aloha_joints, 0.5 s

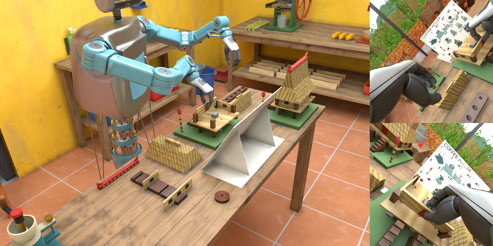R joints 80 4 -95 95 37 -103 114, 474 17 901, 3 0 -100, 91 -41 3, 1, tips 15 37 124, 24 53 125, 7 54 125. L joints 54 46 -24 96 68 -85 -12, 547 294 1018, 0 0 -100, -79 61 0, 27, tips 16 -26 124, 24 -68 126, 6 -68 125. Torso joints 313. Base. Camera 820 -1407 1641, -27 82 -50, 96 28 -5
[0.934, 0.798, -0.411, 1.679, 1.187, -1.485, -0.203, 0.29, 0.016, -0.026, 0.124, 0.024, -0.068, 0.126, 0.006, -0.068, 0.125, 1.391, 0.065, -1.650, 1.663, 0.646, -1.795, 1.994, 0.01, 0.015, 0.037, 0.124, 0.024, 0.053, 0.125, 0.007, 0.054, 0.125, 0.313, 0.000, 0.000, 0.000]

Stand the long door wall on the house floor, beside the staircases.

[0.934, 0.798, -0.411, 1.679, 1.186, -1.485, -0.203, 0.29, 0.016, -0.026, 0.124, 0.024, -0.068, 0.126, 0.006, -0.067, 0.125, 1.369, 0.062, -1.665, 1.642, 0.623, -1.773, 1.996, 0.00, 0.018, 0.050, 0.120, 0.022, 0.045, 0.122, 0.006, 0.049, 0.122, 0.313, 0.000, 0.000, 0.000]
